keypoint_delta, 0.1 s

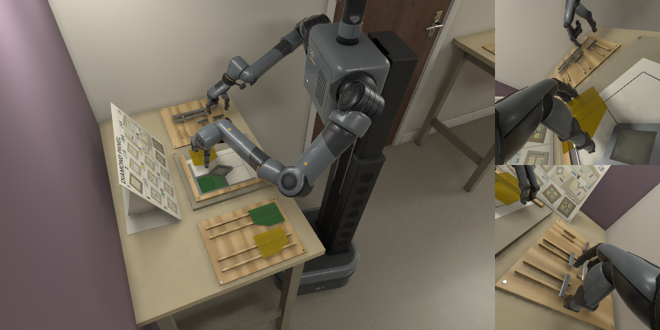R -137 1005 1291, -1 100 0, -97 -1 -26, 41, tips 17 7 124, 27 86 125, 6 44 75, -13 40 67. L -181 1012 995, -10 99 -2, 38 2 -92, 82, tips 16 5 124, 28 -94 124, 6 -92 125, -14 -42 56. Base. Camera 1061, 0 73 68, 100 0 0

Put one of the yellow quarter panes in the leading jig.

R500500499505499502496499500t500500500i500500500m500500500r500500500 L499515503494501514505500487t502482502i499512501m500504500r500499500 B500500500
